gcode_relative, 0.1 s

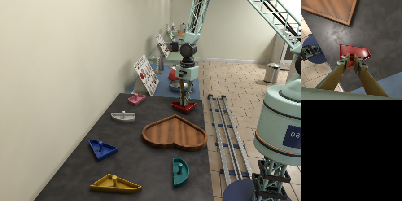R -162 -572 64, 0 0 -100, -51 -86 0, 16. Base. Camera 1123 -543 646, -89 -18 -42, -20 98 1

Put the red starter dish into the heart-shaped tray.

G91 G1 X0.4 Y0.2 Z1.6 A0.0 B0.0 C0.0 S0.2
